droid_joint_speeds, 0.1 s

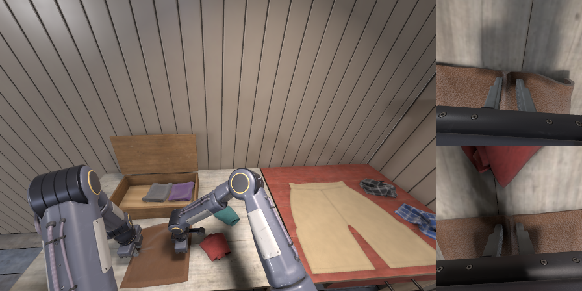R joints -21 75 28 91 -63 51 -2, 376 126 16, 0 0 -100, -100 0 0, 21. L joints 5 44 -28 114 3 17 -118, 377 346 16, 0 0 -100, 100 -1 0, 21. Torso joints 563. Base. Camera 61 -5 796, 83 -6 -56, -8 -100 0

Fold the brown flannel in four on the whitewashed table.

[0.00, 0.00, 0.00, 0.00, 0.00, 0.00, 0.00, 0.81, 0.00, 0.00, 0.00, 0.00, 0.00, 0.00, 0.00, 0.81, 0.000, 0.000, 0.000, 0.00]
